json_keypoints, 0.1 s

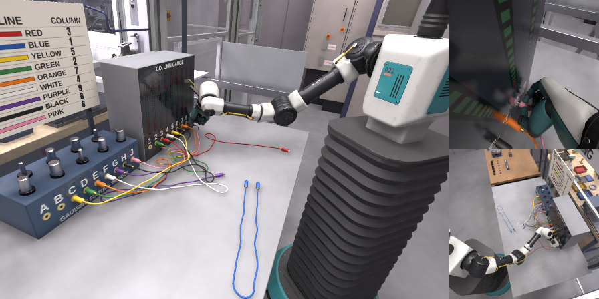R 548 -532 42, 51 -11 -85, -57 -78 -24, 1, tips 16 36 106, 18 58 109, 7 45 63, -10 43 57, -22 42 52. Base. Camera 824 501 515, -36 -80 -48, -93 37 8
{"arm": {"points": [486.7, -517.8, 143.9, 553.6, -523.5, 44.0, 541.8, -539.6, 39.1], "thumb": [15.9, 36.0, 105.5], "index": [18.1, 58.2, 108.9], "middle": [6.5, 44.9, 63.4], "ring": [-10.2, 42.7, 56.6], "little": [-21.6, 41.5, 51.5]}, "base": [0.0, 0.0, 0.000]}

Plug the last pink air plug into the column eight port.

{"arm": {"points": [493.5, -519.8, 147.0, 560.8, -525.6, 47.3, 549.4, -541.4, 42.6], "thumb": [19.5, 53.6, 94.8], "index": [23.1, 38.1, 94.9], "middle": [6.5, 45.0, 63.3], "ring": [-10.3, 43.7, 56.3], "little": [-21.0, 41.5, 51.9]}, "base": [0.0, -0.1, 0.000]}
